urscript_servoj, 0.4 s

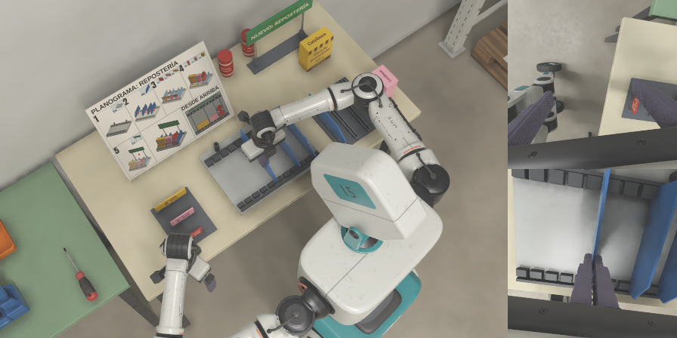R joints 89 22 -96 87 -91 84 -106, 488 -75 88, 0 0 -100, -14 -99 0, 3. L joints 93 77 -79 124 -82 101 -32, 350 331 198, 0 0 -100, 99 16 0, 128. Torso joints 406. Base. Camera -87 448 1852, 30 -25 -92, -69 -72 -3
servoj([1.5465, 0.3791, -1.6735, 1.5207, -1.5911, 1.4588, -1.8531]) # right
rq_move(249) # right
servoj([1.6176, 1.3386, -1.3839, 2.1728, -1.4284, 1.7564, -0.5640]) # left
rq_move(0) # left
set_torso([0.406])
set_base([0.000, 0.000, 0.0000])

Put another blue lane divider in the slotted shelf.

servoj([1.5252, 0.3770, -1.6856, 1.5181, -1.6104, 1.4375, -1.8512]) # right
rq_move(255) # right
